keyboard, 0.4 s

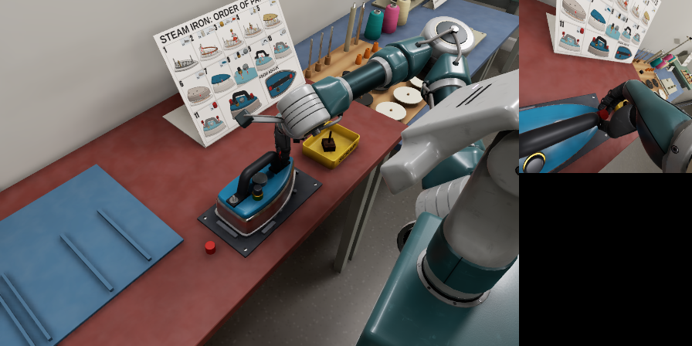R 55 601 632, 0 100 0, -5 0 100, 13, tips 15 30 124, 24 58 125, 6 57 126, -10 42 56, -22 42 51. Base. Camera 707, 0 72 69, 100 0 0

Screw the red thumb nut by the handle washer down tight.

> e2 z3 thumb -1 -15 4 index 1 7 2 middle 0 8 3
